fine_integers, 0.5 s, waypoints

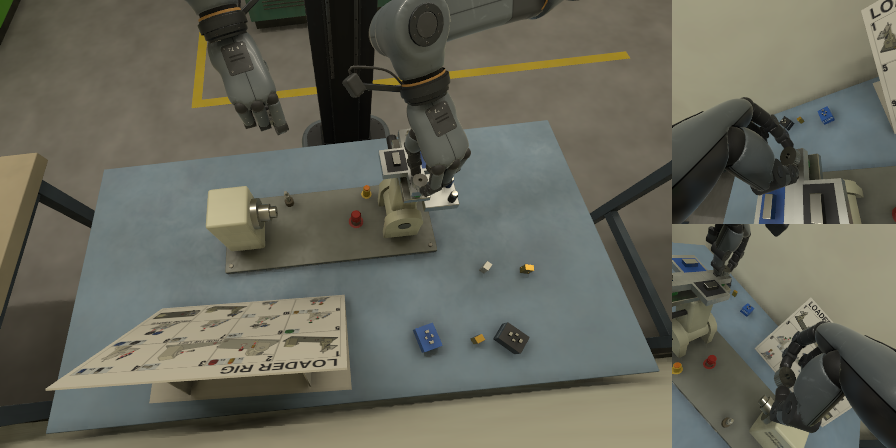R 496 -171 320, 0 0 -100, 97 26 0, 10, tips 17 28 108, 25 63 109, 6 45 64, -14 43 56. L 612 69 278, 1 0 -100, -91 -41 -1, 9, tips 16 -29 123, 25 -64 125, 6 -44 73, -13 -40 65. Base. Camera 881 -76 752, -40 -1 -92, 10 99 -5
49606,-17083,32035,19132,24887,25,961,1730,2776,10766,2539,6268,10874,560,4506,6386,-1360,4323,5597,61179,6898,27788,-26326,16988,-110,885,1644,-2859,12340,2506,-6410,12452,560,-4378,7280,-1313,-4009,6470,0,0,0

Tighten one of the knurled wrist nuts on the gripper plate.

49675,-17054,31999,19153,24917,-77,0,1818,3189,10635,2483,5740,10627,560,4514,6387,-1344,4279,5635,61379,6879,27788,-20959,23353,-36,0,1855,-4023,12031,2406,-5306,12150,560,-4383,6708,-1319,-4011,5893,3,0,3
